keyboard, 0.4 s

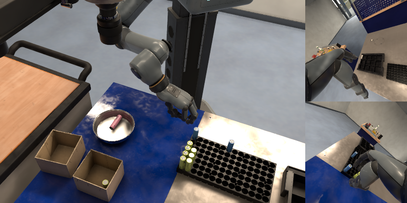R 100 717 638, 10 99 -4, 90 -11 -42, 40, tips 17 19 123, 26 75 124, 6 75 125, -13 40 67. L 446 362 581, 0 100 0, -35 0 94, 96, tips 17 13 122, 29 -106 123, 6 -107 125, -18 -107 121. Camera 841, 1 71 70, 100 -1 0

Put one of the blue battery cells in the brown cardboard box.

R> d47 r1 s7 l1
